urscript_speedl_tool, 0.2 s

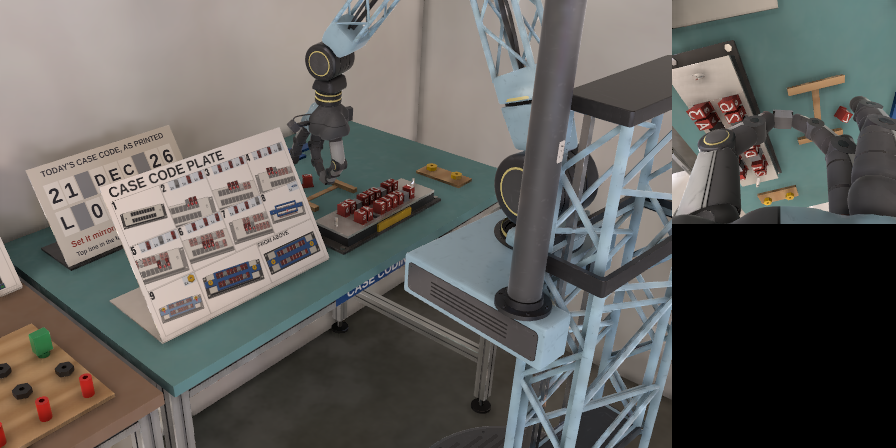R -29 719 1585, -5 100 8, -52 -10 85, 18, tips 0 -23 175, 30 94 177, 0 18 177, -30 95 176. Base. Camera 830, 0 48 88, 100 0 0

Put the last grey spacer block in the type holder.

speedl(in_tool([-0.101, -0.231, -0.017, -0.08, 0.06, -0.51]), a=5)
rq_move(249)
set_thumb([0.000, 0.000, 0.000])
set_index([0.000, 0.000, 0.000])
set_middle([0.000, 0.000, 0.000])
set_ring([0.000, 0.000, 0.000])
set_base([0.000, 0.000, 0.00])
